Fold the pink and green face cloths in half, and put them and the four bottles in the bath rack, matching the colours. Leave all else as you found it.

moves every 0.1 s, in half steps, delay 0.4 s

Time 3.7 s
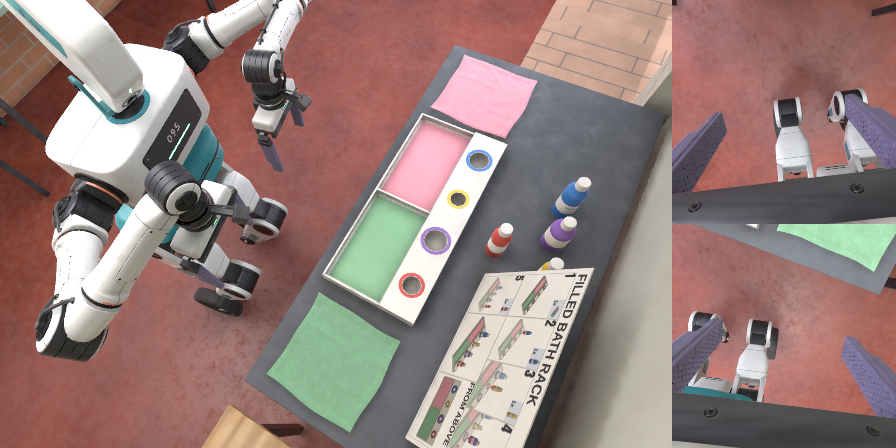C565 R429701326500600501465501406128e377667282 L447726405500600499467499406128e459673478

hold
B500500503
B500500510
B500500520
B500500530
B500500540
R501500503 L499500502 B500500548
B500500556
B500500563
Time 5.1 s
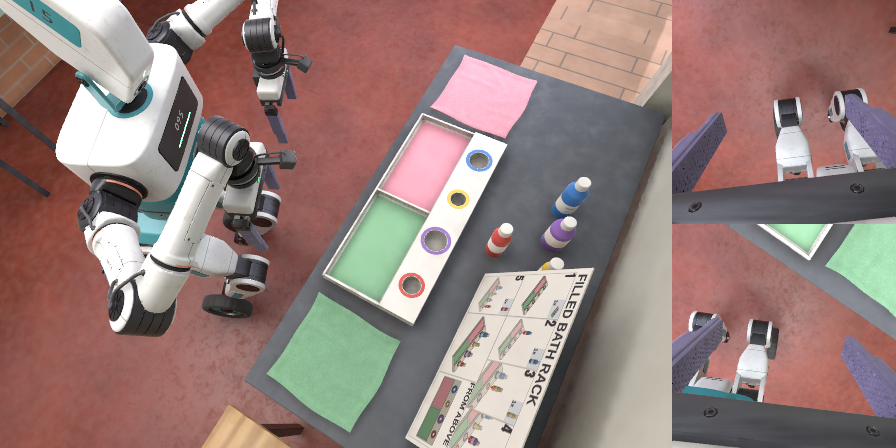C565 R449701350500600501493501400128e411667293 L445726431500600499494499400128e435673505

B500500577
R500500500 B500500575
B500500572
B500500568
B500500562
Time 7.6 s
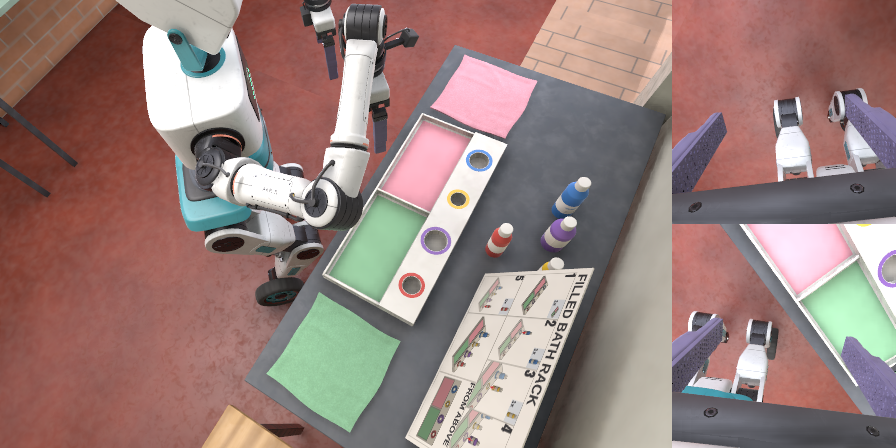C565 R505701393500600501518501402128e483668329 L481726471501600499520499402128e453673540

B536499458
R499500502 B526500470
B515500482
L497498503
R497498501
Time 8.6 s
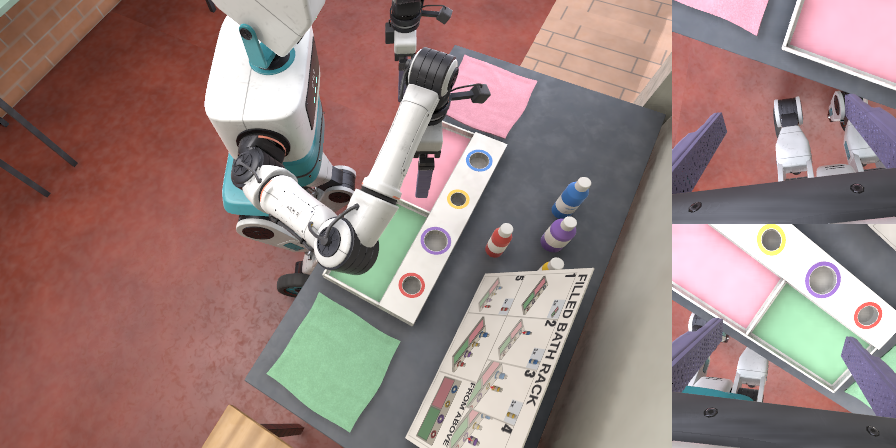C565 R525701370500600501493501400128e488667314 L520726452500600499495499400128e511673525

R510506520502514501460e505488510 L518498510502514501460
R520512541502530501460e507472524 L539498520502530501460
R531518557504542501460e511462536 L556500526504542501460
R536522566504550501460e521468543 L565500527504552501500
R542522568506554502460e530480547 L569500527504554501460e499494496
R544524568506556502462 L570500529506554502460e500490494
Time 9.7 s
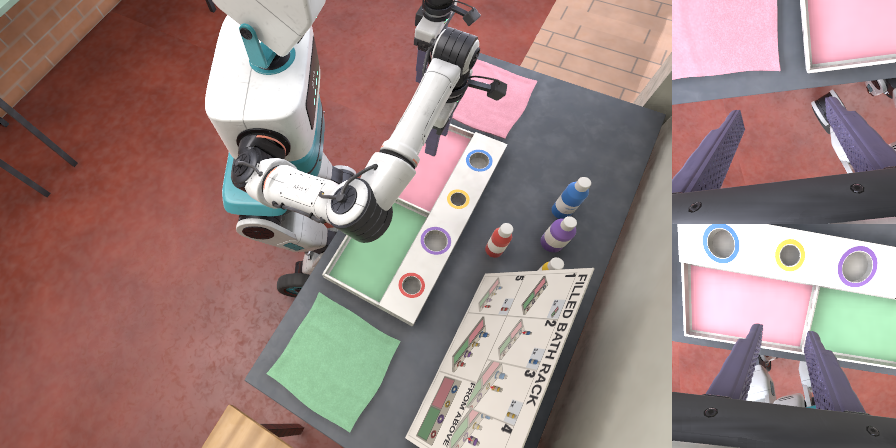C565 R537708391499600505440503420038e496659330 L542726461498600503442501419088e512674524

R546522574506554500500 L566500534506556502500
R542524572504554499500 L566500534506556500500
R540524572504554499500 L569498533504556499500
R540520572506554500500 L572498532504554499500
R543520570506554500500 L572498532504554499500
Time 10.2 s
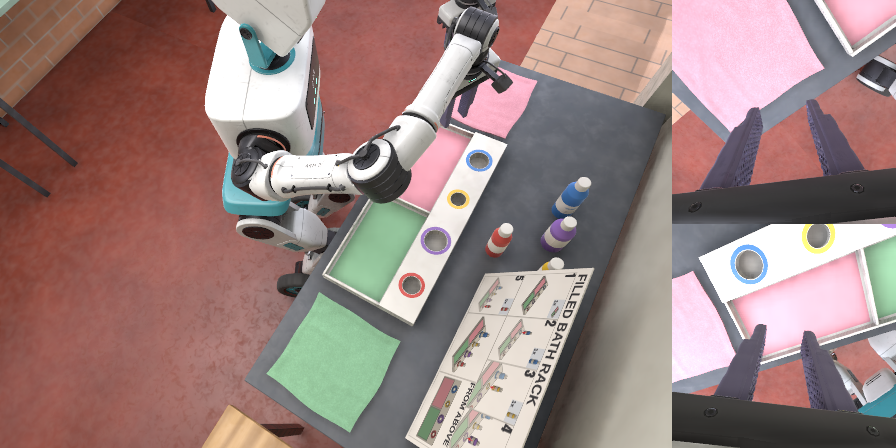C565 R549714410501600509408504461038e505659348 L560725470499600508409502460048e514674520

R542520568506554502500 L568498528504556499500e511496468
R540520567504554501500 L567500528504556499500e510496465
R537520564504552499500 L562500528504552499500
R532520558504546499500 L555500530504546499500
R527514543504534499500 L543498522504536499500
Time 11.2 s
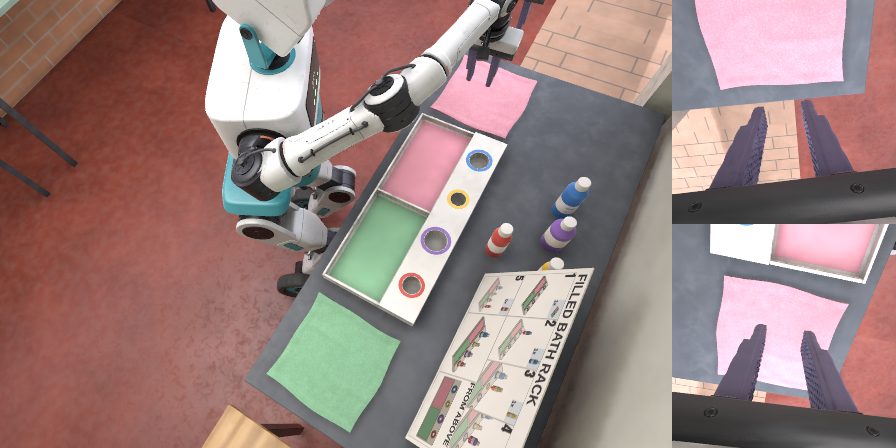C565 R569725445508599513415501552038e509668387 L594724486506599512414498551038e521676502

hold
R501534503 L501532498
R501574504 L501570496
R498608506500502500500 L504602495
R494622504 L503616497e505548521
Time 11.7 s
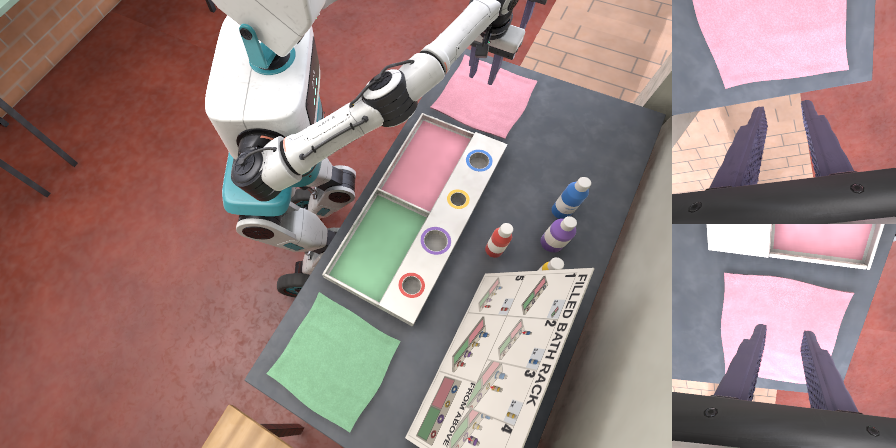C565 R570725446509599512416501554038e509669388 L595724486507599513416499554038e521676502

R496620501 L501616498
R500606500 L500604500
R502578501 L500578500
R499550502 L499550502
R499524502 L499522502
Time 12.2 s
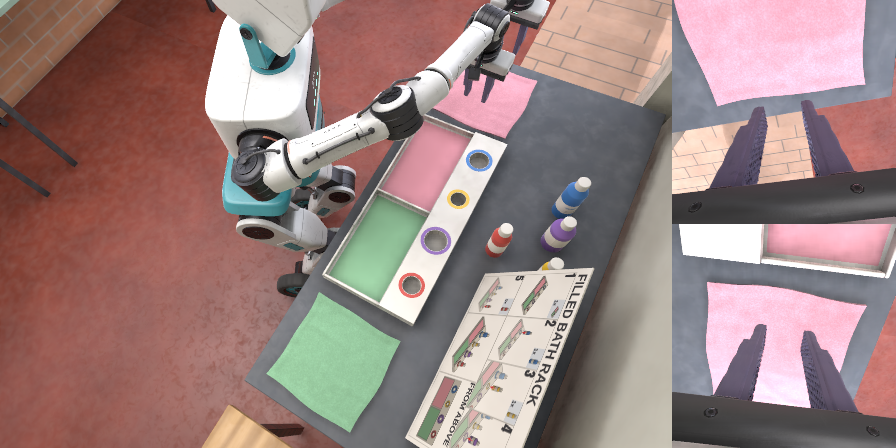C565 R569750447509599512416501555038e514679383 L596748486507599513415499553038e522688508

hold
hold
L500500500
hold
R500502500 L500502500
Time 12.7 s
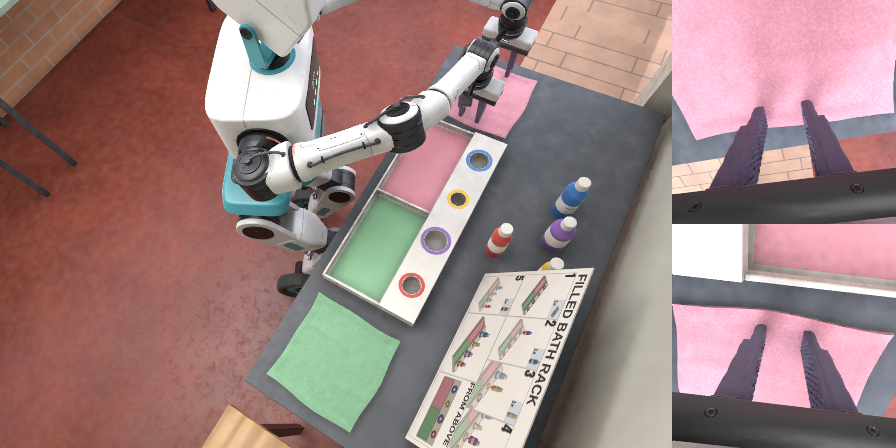C565 R569766447509599512416501555038e515686384 L595763486507599513415499553038e522694509

R500506500 L500506500
R500508500 L502508501
R500506500 L502506501
R500508500 L500506500
L500506500
L501508503
L501508503
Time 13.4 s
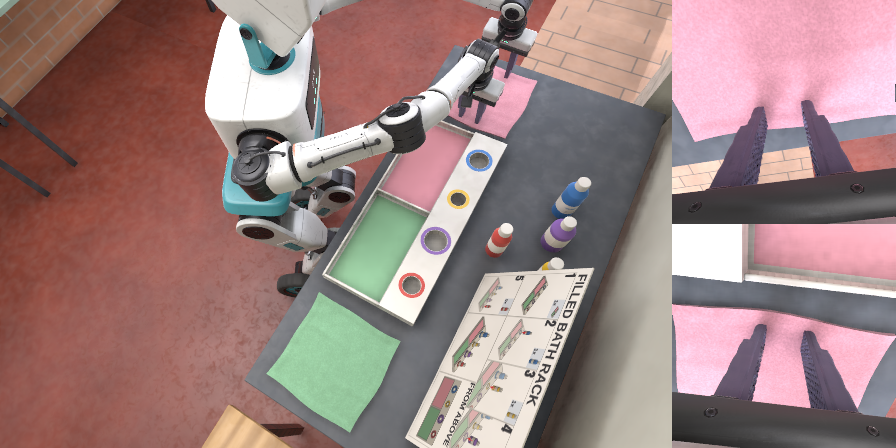C565 R569766447509599512416501555038e515686384 L596764486507599513416499553038e522695509

L501508503
hold
hold
R500508500500500500492 L501508503502500501492
hold
R502508501500500500490 L501508503500502500490
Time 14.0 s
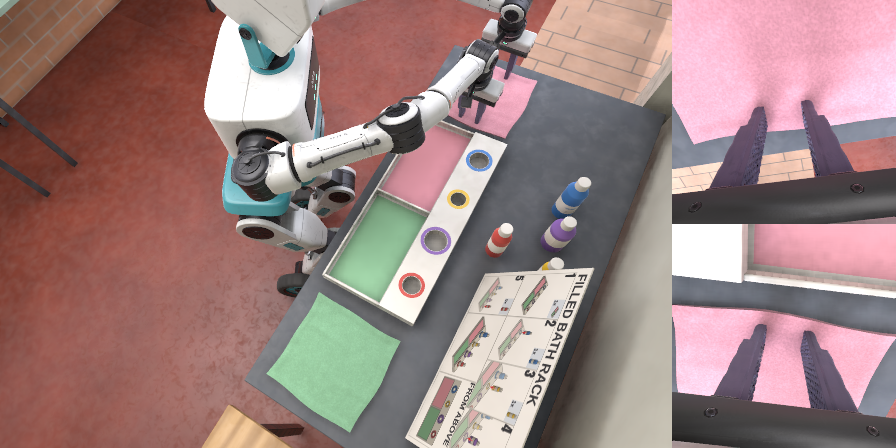C565 R569766447509599512417501555038e515687384 L596765486507599512416499553038e522695509

R502508501500500500490 L501510503500502500490
R500508500500502500490 L501508503502500501490
R500508500499502502490 L501508503502500501493
R500508500499500502490 L499510502500502500490
R500508500500500500494
R500508500500500500494 L499508502501500503494
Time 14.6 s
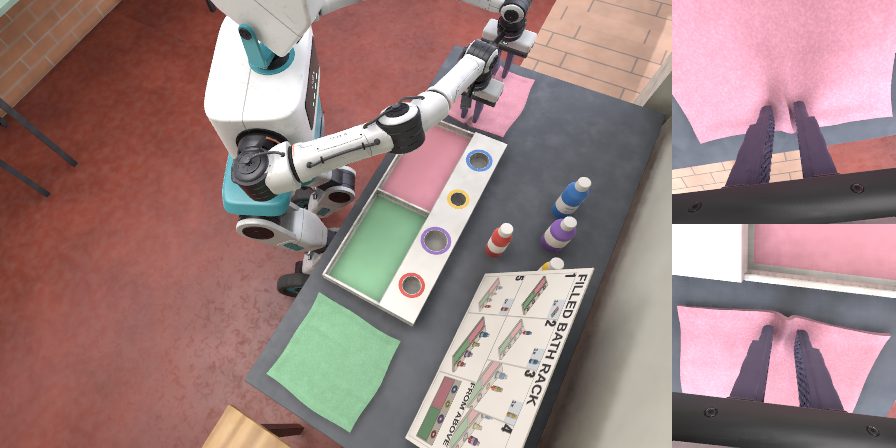C565 R569766447510599513417501556020e515686383 L596765486507599513416499554020e522695508

R501508498499502502495 L499508502501500503494
R500508500 L501510503
hold
R500508500500500500500
hold
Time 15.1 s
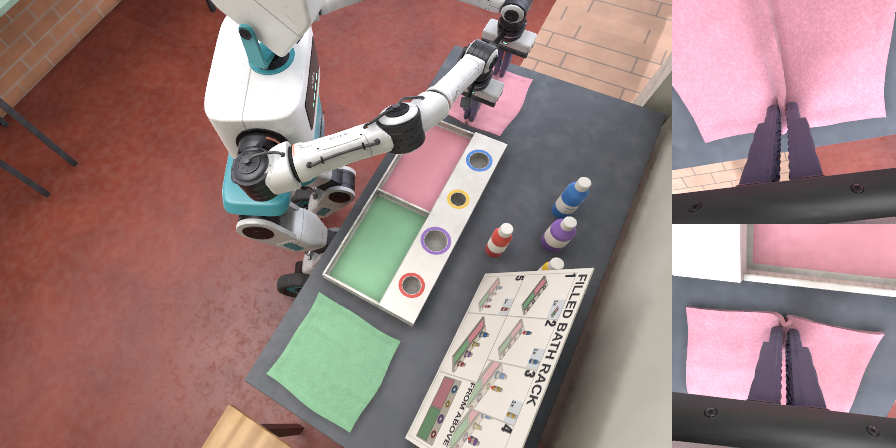C565 R569766447509599513417501556004e515687384 L596765486507599513416499555008e522695508

hold
R503478499 L499480502
R503446497499498502500 L497448501
R503414497 L498416499
R501394496 L497398497
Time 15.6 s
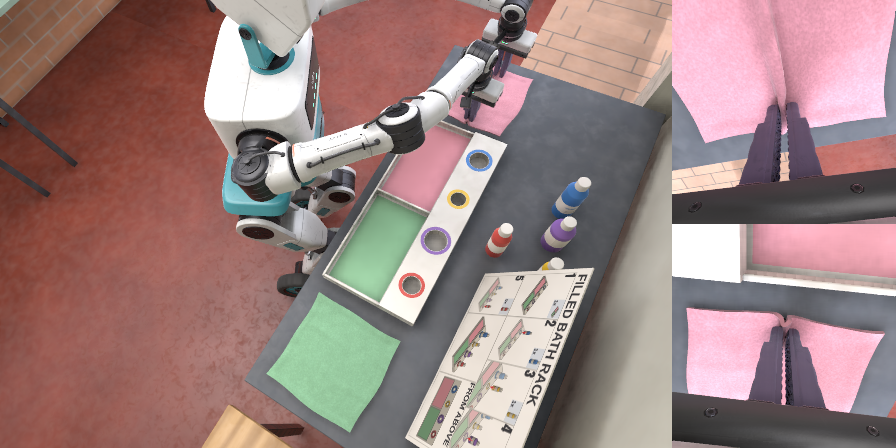C565 R569766447510599513417501556004e515687384 L596765486507599513416499555008e522695508

R496386492 L494388492
R488388481 L489390483500498500500e496442482
R474410448499498502500 L471410451
R459440418 L454438420502498501500
R447472397501498503500 L446468400
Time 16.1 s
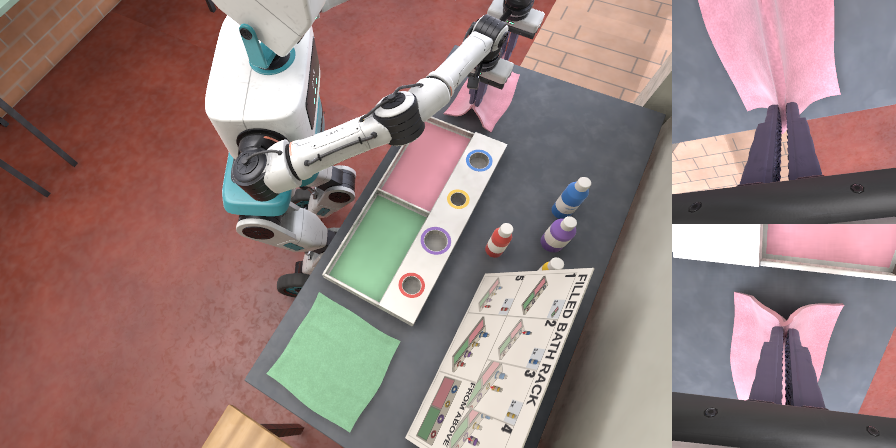C565 R570743446509599512417501556004e513676383 L595742485507599513416499555007e521685508

R440494388e474466364 L442488393500498500500
R440504388499498502500e464476373 L441500390
R441506390e459488382 L443502386499498502500e505492451
R445508391499498504500e456498391 L443502386499498502500e504490442
R447508392e449506399 L445502391e505492438
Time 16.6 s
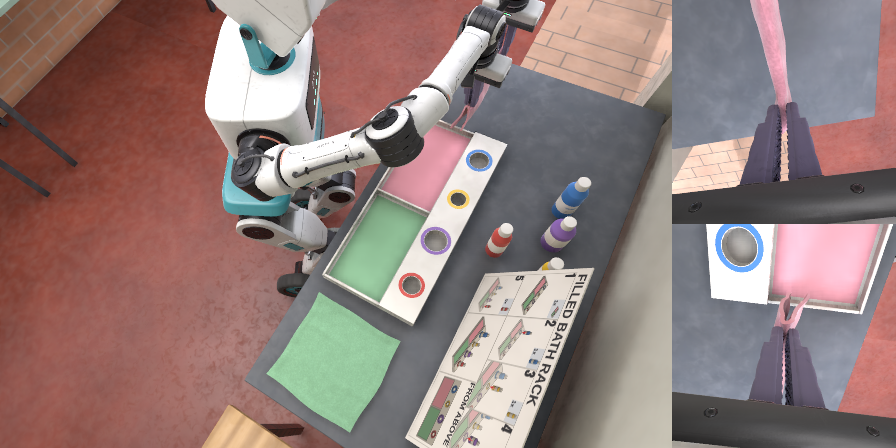C565 R557728421509599513416501554004e508662355 L581727461507599513415499553007e521677502

R448510395499498502500e445512404 L447504397499498502500e501498437
R451510398499496502500e440516411 L451506404e499500436
R460508420 L459508424498498499500
R472506448 L469506449
R486504474 L485504476
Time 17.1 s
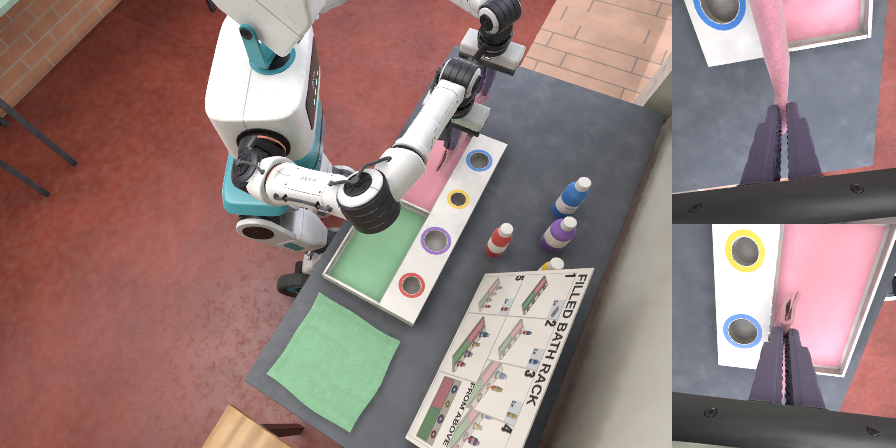C565 R543730394509599513415501553004e494661324 L567728434506599514414498552007e522675486

L496502492499500502500
hold
hold
hold
hold
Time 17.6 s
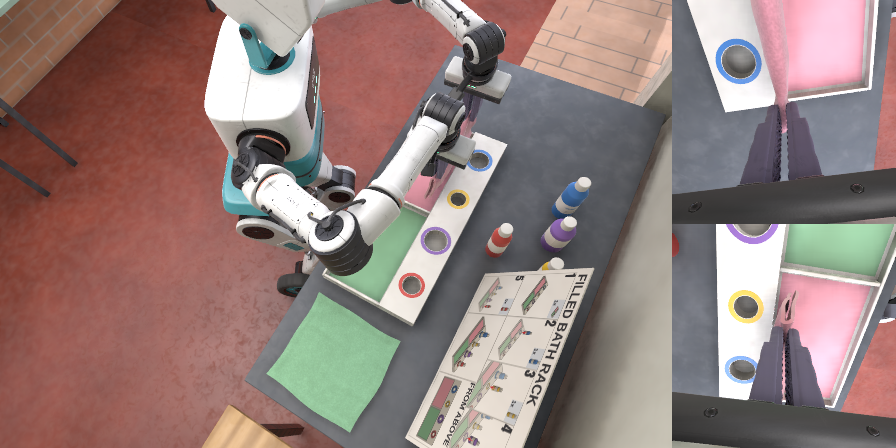C565 R537731381508599513414500552004e486664314 L560729421506599514414499551007e521675478

hold
hold
hold
hold
hold
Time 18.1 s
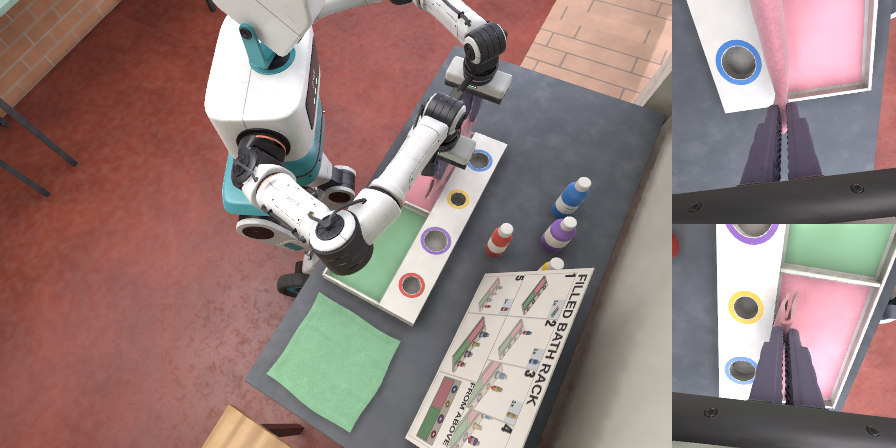C565 R537731381508599513414500552004e486664314 L560729421506599513414498551007e521675478

R489526507 L488528509
R476552513499500497500 L477552517499500497500
R463552521 L466552524497500497500
R455540525497500497500 L454540528497500497500
R453540526498500495500 L452540528498500495500e500508553
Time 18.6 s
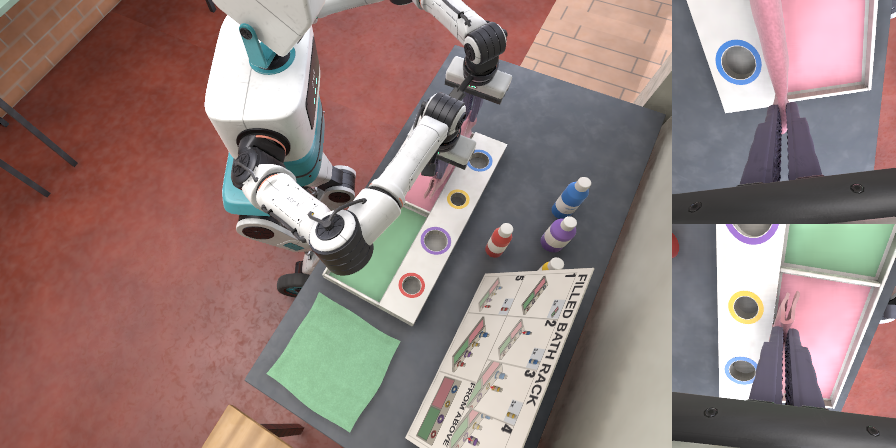C565 R536733382508599513414500552004e486665314 L559731422506599513414498551007e522676480

R455544526498500495500e507496509 L457544525498500495500
R462548525498500495500e514496515 L462548523497500497500
R467548522497500497500e517500517 L467550522497500497500
R468548518497498497500e519504517 L469550521
R471544515 L473546516499500497500
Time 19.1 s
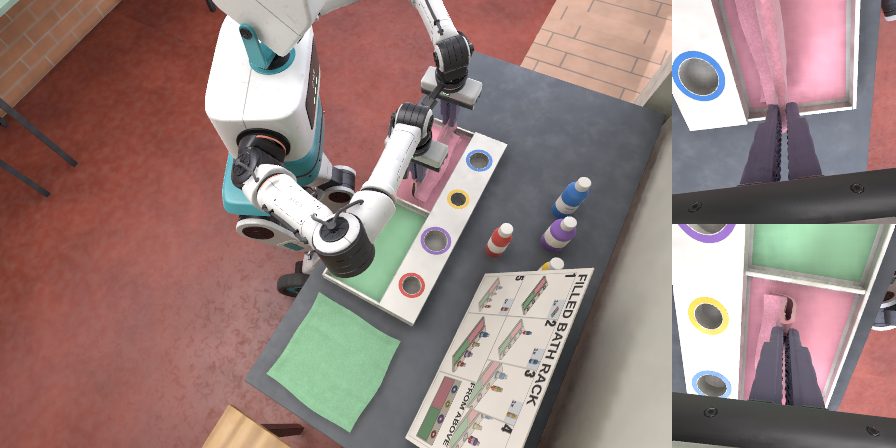C565 R525746388512599510415505552004e487666314 L548744429511599511414504551007e523681495

R475540510499500497500 L476544515499500497500
R480534508499500497500 L480538514498500499500
R488520504 L488522509498500499500
hold
hold
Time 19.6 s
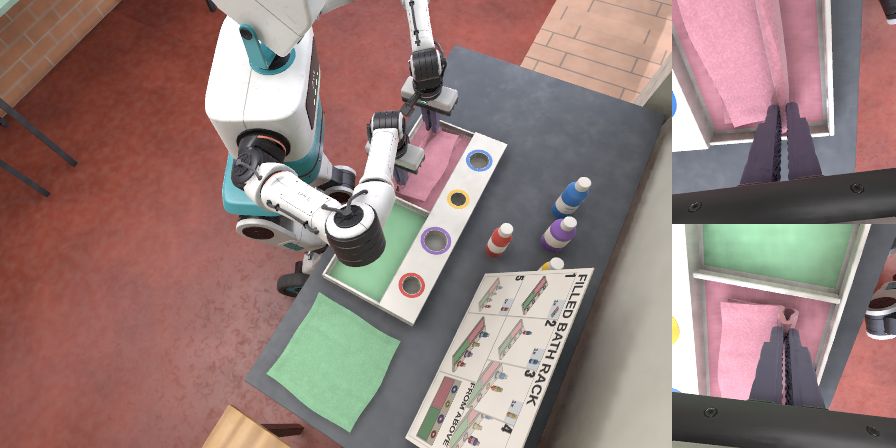C565 R516759393515598508415509551004e493667319 L540758434515599509414508551007e523687503

hold
R501500498500500500518 L502502501500500500515
hold
hold
R500500500498500499500 L501500503502498501500
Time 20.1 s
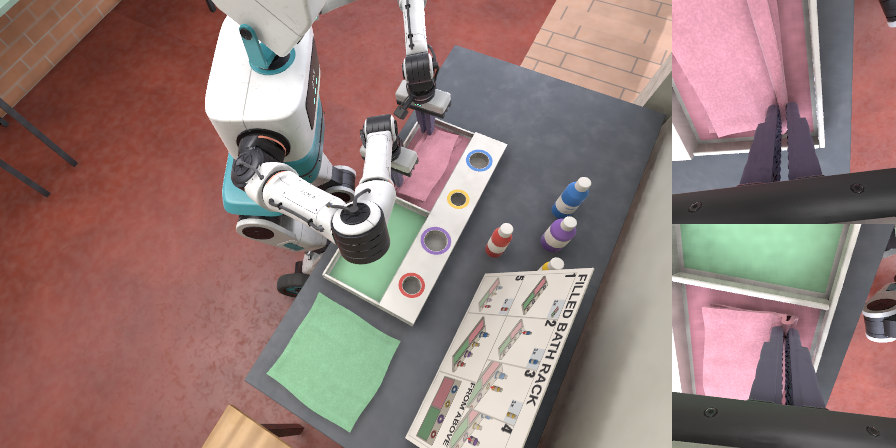C565 R515761394516598508415510551004e494668320 L538760435515599508414509551008e523689505

hold
hold
hold
hold
hold
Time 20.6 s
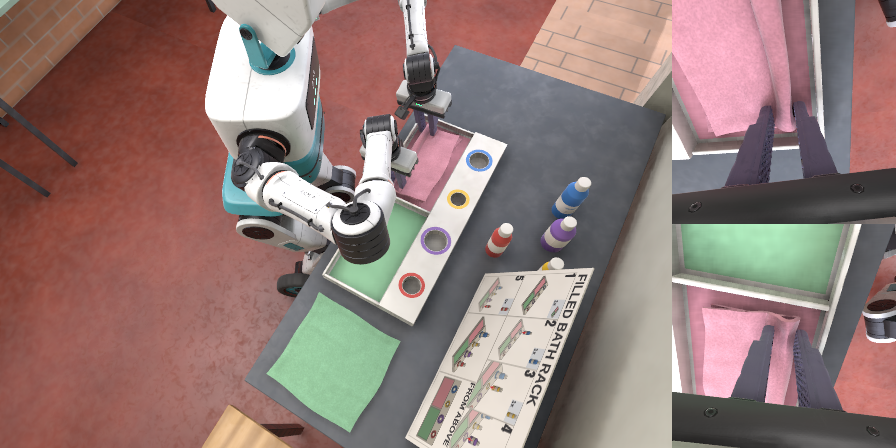C565 R515761394517598508415510551022e494668320 L538761436514599508414508550023e523689504

R501474503 L494476498
R501444503 L491448497498500499500
R497418501 L493422495
R499404497e464460489 L501406496
R519404488497490501500e467468491 L513402488497492501500
R547416476493480502516 L521412478495480502516
R577446462490470505500 L532442465490470505500
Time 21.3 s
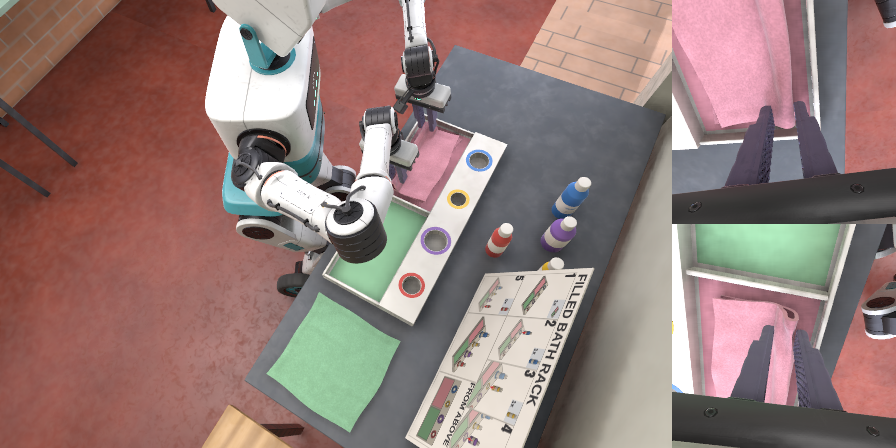C565 R515747394517598508415511551022e490663318 L537747435515599507414509550023e522684505

R598474450487462506500 L539470456487462506500
R610488446485460505500 L543484451487458506500
R614488443483458505500e534510529 L544486448486458504500e503494456
R614490443484458503500e536506536 L544484448486460504500e501492456
R613492444486458504500e540510542 L545484450486460504500
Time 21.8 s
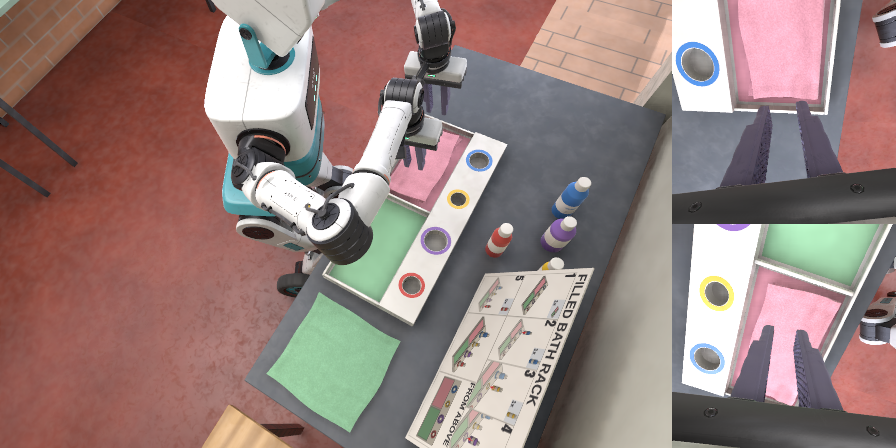C565 R530731386512599505405510531034e487661317 L544731428510599503405509530039e522676498

R611492444486458504500 L545484450486460504500
R607488442484460503500 L544484452486460504500
R604486446485462501500 L541486455486462504500
R598488450487466502500 L538488458489466502500
R577492462489474500500 L531492466491474501500
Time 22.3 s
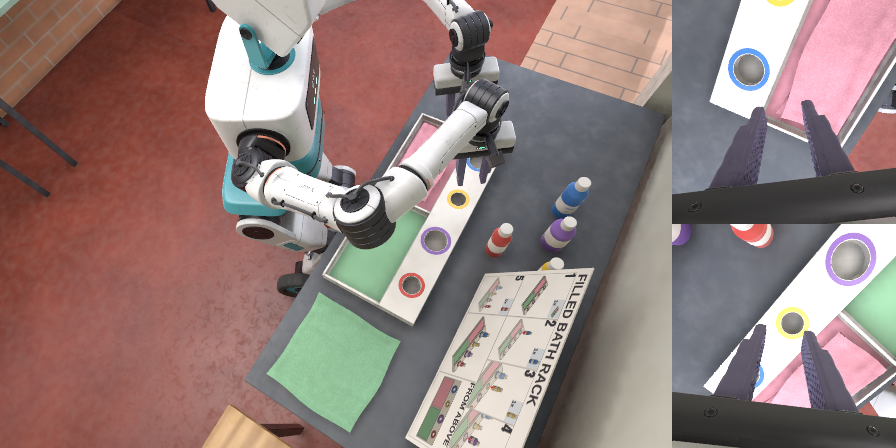C565 R561728371506600496401506490038e498665327 L556726413505600494401505489039e522675484

R552496472490480499500 L521494476493482502500
R529498485 L511494487496490501500
L502498494
hold
R501500498498500499500 L500500500
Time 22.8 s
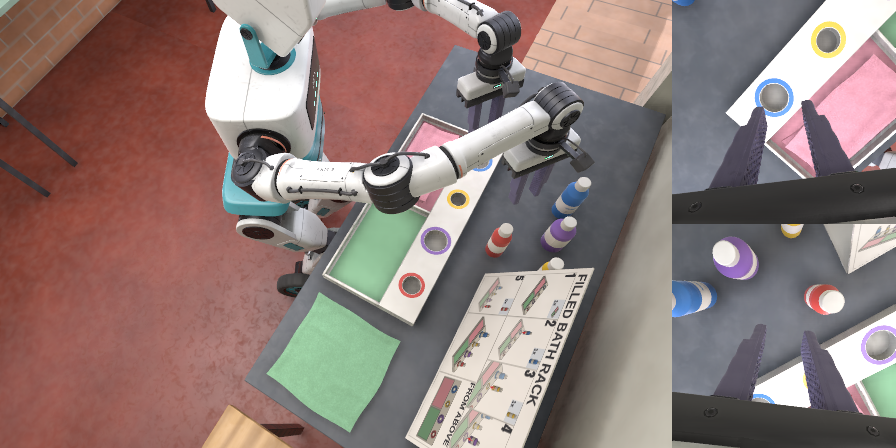C565 R584724359506599488408501461038e509669344 L565723403504599485408498461039e520675472

hold
hold
hold
B500500496
B500500487
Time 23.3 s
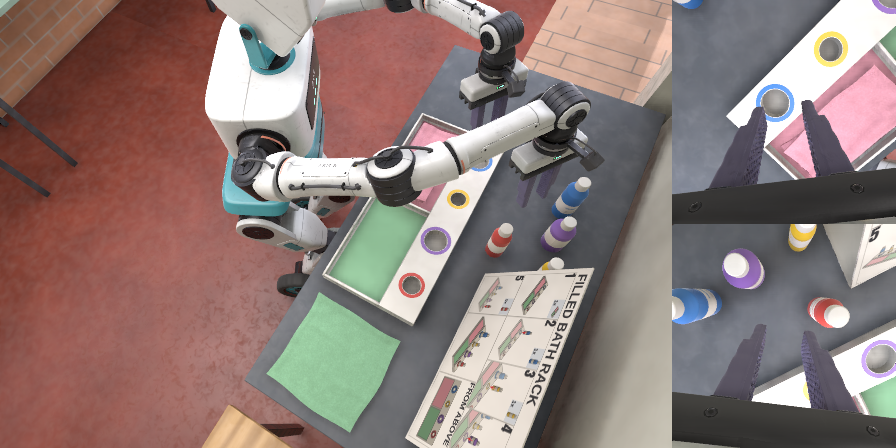C565 R584724358506599487408501461038e509669346 L565723402505599485408499460039e520675472

B500500477
B500500468
R499502497 L499500497 B500500459
B500500450
R499500497 B500500443
B500500437
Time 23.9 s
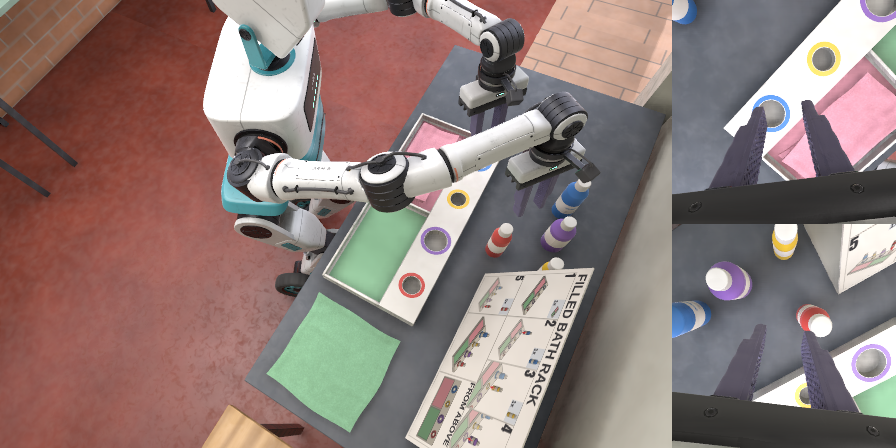C565 R580724349506599486406501467038e504669341 L563723394504599485406498466039e523675466

B500500432
L501500498 B500500427
R498500499 L499500497 B500500424
B500500422
B500500421
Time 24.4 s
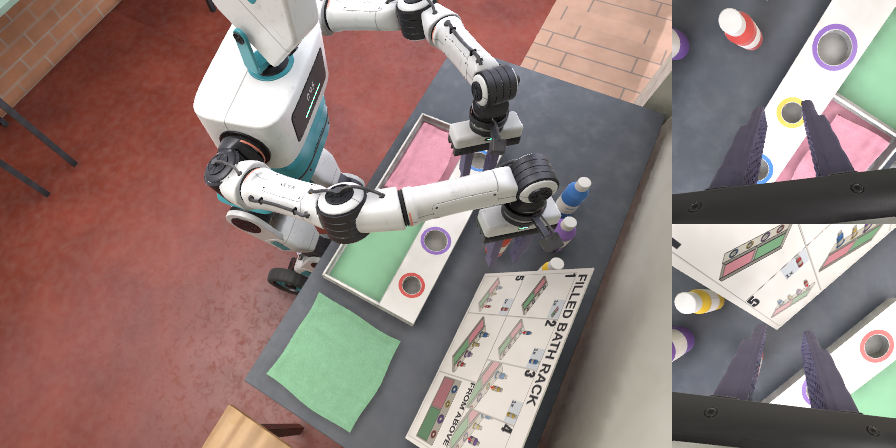C565 R558724317503599485401501489038e482669326 L552723365500599484401498488039e529675444

B500500421
B500500423
B500500427
B500500431
B500500436
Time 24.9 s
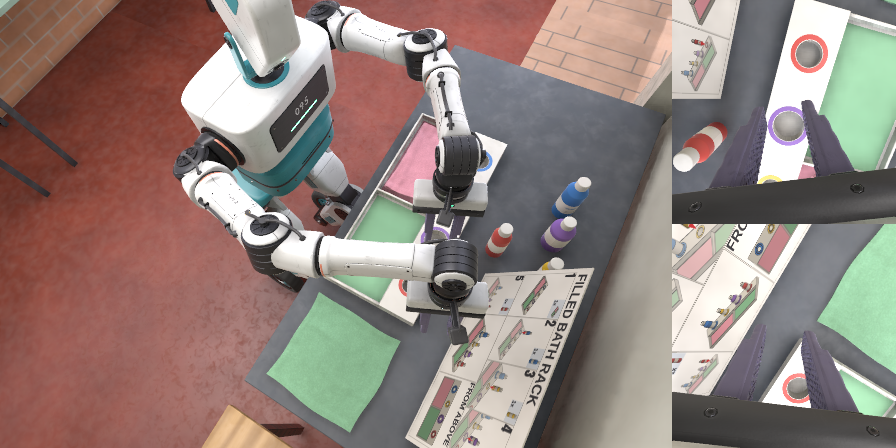C565 R514724281498599486402501522038e449669316 L524723329495599485402498522039e529675414

B500500442
L502500501 B500500450
R502500501 B500500458
B500500466
R502500501 L502500501 B500500475
